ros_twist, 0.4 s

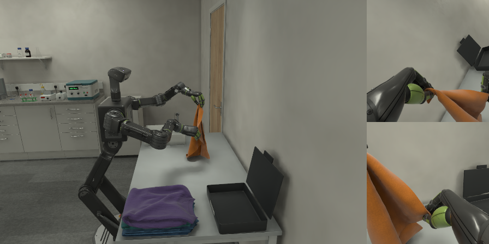R 567 -2 240, 49 51 -71, 85 -46 25, 0, tips 13 39 125, 22 51 126, 2 49 125, -12 47 121, -27 49 110. L 602 128 419, 40 -24 -88, -75 47 -47, 0, tips 15 -40 126, 22 -53 126, 4 -49 127, -13 -47 122, -27 -48 109. Base. Camera 421 -1646 852, 3 95 -30, 100 -3 -2

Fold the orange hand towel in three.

right_twist: {linear: {x: -0.014, y: -0.081, z: 0.142}, angular: {x: -0.39, y: -0.12, z: 0.16}}
right_gripper: {position: 0.000}
right_thumb: {thumb_x: 0.000, thumb_y: 0.000, thumb_z: 0.000}
right_index: {index_x: 0.000, index_y: 0.000, index_z: 0.000}
right_middle: {middle_x: 0.000, middle_y: 0.000, middle_z: 0.000}
right_ring: {ring_x: 0.000, ring_y: 0.000, ring_z: 0.000}
right_little: {little_x: 0.000, little_y: 0.000, little_z: 0.000}
left_twist: {linear: {x: -0.029, y: 0.013, z: 0.060}, angular: {x: -0.04, y: -0.05, z: 0.19}}
left_gripper: {position: 0.001}
left_thumb: {thumb_x: 0.000, thumb_y: 0.000, thumb_z: 0.000}
left_index: {index_x: 0.000, index_y: 0.000, index_z: 0.000}
left_middle: {middle_x: 0.000, middle_y: 0.000, middle_z: 0.000}
left_ring: {ring_x: 0.000, ring_y: 0.000, ring_z: 0.000}
left_little: {little_x: 0.000, little_y: 0.000, little_z: 0.000}
cmd_vel: {linear: {x: 0.000, y: 0.000}, angular: {z: 0.000}}
